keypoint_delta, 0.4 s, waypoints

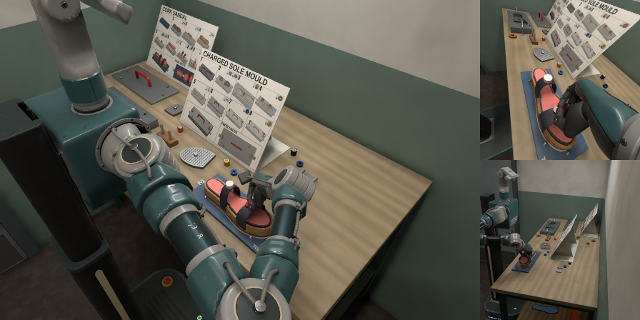R 22 685 573, -37 93 -1, -4 0 100, 0, tips 18 39 106, 19 52 108, 7 43 74, -10 40 66, -22 39 60. Base. Camera 772, 0 68 74, 100 1 0

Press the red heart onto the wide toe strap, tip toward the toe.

R499468500501500496501500505t502514492i503487491m500500497r500500497l501501498 B500500500
